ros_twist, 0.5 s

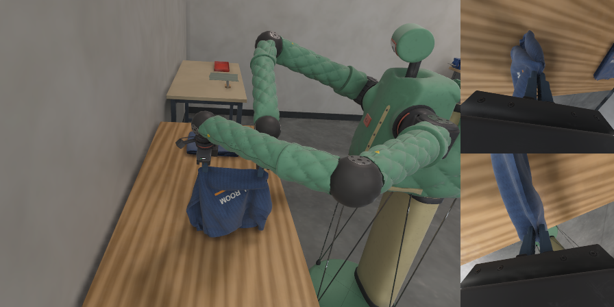R 640 190 304, -2 -28 -96, -8 -96 28, 10. L 843 172 306, -2 -28 -96, -8 -96 28, 4. Base. Camera 835 1176 910, -7 -88 -47, -100 5 6

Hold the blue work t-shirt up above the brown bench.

right_twist: {linear: {x: 0.007, y: -0.113, z: -0.092}, angular: {x: 0.24, y: -0.02, z: -0.02}}
right_gripper: {position: 0.006}
left_twist: {linear: {x: 0.006, y: -0.116, z: -0.092}, angular: {x: 0.24, y: -0.01, z: -0.02}}
left_gripper: {position: 0.006}
cmd_vel: {linear: {x: 0.000, y: 0.000}, angular: {z: 0.000}}
